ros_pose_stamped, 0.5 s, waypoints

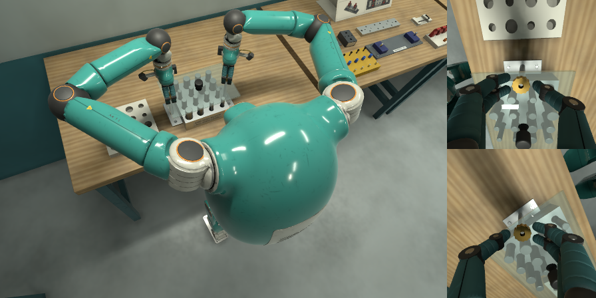R 396 -73 995, -3 2 -100, -84 54 4, 36, tips 0 -27 146, 12 26 147, -12 26 147. L 397 173 993, -3 0 -100, 100 -9 -4, 36, tips 0 27 145, 12 -26 147, -12 -26 147. Base. Camera -211 302 1771, 37 -26 -89, -43 -90 8
right_pose: {position: {x: 0.3965, y: -0.0729, z: 0.9953}, orientation: {x: 0.479, y: -0.878, z: -0.016, w: 0.009}}
right_gripper: {position: 0.0361}
right_thumb: {thumb_x: 0.0000, thumb_y: -0.0271, thumb_z: 0.1455}
right_index: {index_x: 0.0115, index_y: 0.0259, index_z: 0.1466}
right_middle: {middle_x: -0.0115, middle_y: 0.0263, middle_z: 0.1468}
left_pose: {position: {x: 0.3970, y: 0.1730, z: 0.9932}, orientation: {x: -0.738, y: -0.674, z: 0.012, w: 0.013}}
left_gripper: {position: 0.0359}
left_thumb: {thumb_x: 0.0000, thumb_y: 0.0271, thumb_z: 0.1452}
left_index: {index_x: 0.0115, index_y: -0.0262, index_z: 0.1468}
left_middle: {middle_x: -0.0115, middle_y: -0.0257, middle_z: 0.1467}
base: {forward: 0.0000, left: 0.0000, turn_left: 0.000}

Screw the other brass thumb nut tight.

right_pose: {position: {x: 0.3959, y: -0.0710, z: 0.9946}, orientation: {x: 0.888, y: -0.460, z: -0.008, w: 0.017}}
right_gripper: {position: 0.0365}
right_thumb: {thumb_x: 0.0000, thumb_y: -0.0274, thumb_z: 0.1455}
right_middle: {middle_x: -0.0115, middle_y: 0.0264, middle_z: 0.1468}
left_pose: {position: {x: 0.3958, y: 0.1743, z: 0.9945}, orientation: {x: -0.237, y: -0.971, z: 0.017, w: 0.004}}
left_thumb: {thumb_x: 0.0000, thumb_y: 0.0266, thumb_z: 0.1452}
left_index: {index_x: 0.0115, index_y: -0.0263, index_z: 0.1467}
left_middle: {middle_x: -0.0115, middle_y: -0.0254, middle_z: 0.1466}
